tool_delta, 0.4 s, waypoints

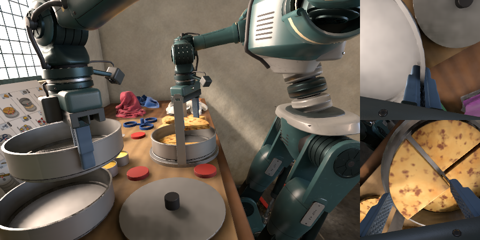R 18 194 670, 4 100 6, -55 7 -83, 87. L -168 152 321, 0 100 0, 67 0 -75, 3. Base. Camera 306, -2 28 96, 100 6 0

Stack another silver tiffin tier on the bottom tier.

R500500502500500500490 L525498477501500500497
